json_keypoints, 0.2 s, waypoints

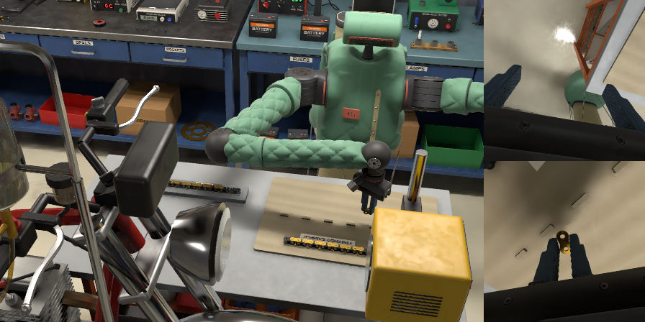R 688 3 74, 0 0 -100, -57 -82 0, 15. L 647 427 278, 0 0 -100, 0 -100 0, 110. Base. Camera 2142 -201 1342, -79 -11 -60, -12 99 -1
{"right": {"points": [687.5, 2.5, 194.0, 697.7, 17.5, 74.0, 677.7, -11.7, 73.9]}, "left": {"points": [647.3, 427.1, 398.5, 647.0, 361.8, 278.6, 647.1, 491.8, 278.3]}, "base": [0.0, 0.0, 0.000]}

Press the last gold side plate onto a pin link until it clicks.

{"right": {"points": [675.8, -47.2, 194.7, 682.7, -39.2, 74.8, 669.3, -54.6, 74.7]}, "left": {"points": [646.6, 426.7, 398.8, 646.4, 361.7, 278.9, 646.4, 491.7, 278.8]}, "base": [0.1, 0.0, 0.000]}
